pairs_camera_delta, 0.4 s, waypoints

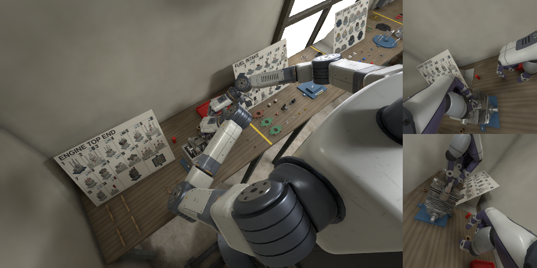R 66 -73 999, -19 65 74, -92 15 -36, 16, tips 23 25 125, 21 67 126, 7 44 74, -10 40 66, -21 39 60. L 38 -1 867, 0 54 84, 91 35 -23, 0, tips 16 -36 124, 17 -56 126, 6 -43 66, -10 -41 59, -21 -40 53. Base. Camera 950, 0 -54 -84

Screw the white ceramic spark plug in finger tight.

R: position x=+0 y=+0 z=+0 grip=-1 thumb thumb_x=+0 thumb_y=+0 thumb_z=+0 index index_x=+0 index_y=+0 index_z=+0 middle middle_x=+0 middle_y=+0 middle_z=+0 ring ring_x=+0 ring_y=+0 ring_z=-1 little little_x=+0 little_y=+0 little_z=+0 | L: position x=+0 y=+0 z=+1 rotation rx=+0.0 ry=+13.5 rz=+21.3 thumb thumb_x=+0 thumb_y=-8 thumb_z=-3 index index_x=+1 index_y=+11 index_z=-4 middle middle_x=+0 middle_y=-1 middle_z=-2 ring ring_x=+0 ring_y=-1 ring_z=-2 little little_x=+0 little_y=+0 little_z=-1 | base forward=+0 left=+0 turn_left=+0.0
